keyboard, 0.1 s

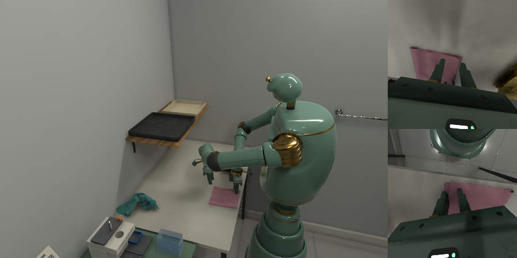R 227 994 1177, 0 100 -3, 6 -3 -100, 24. L 77 933 1203, 14 99 -4, 31 0 95, 35. Base. Camera 1010, -1 43 90, 100 3 0

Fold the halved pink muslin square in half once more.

R> r4 L> a1 s1 z5
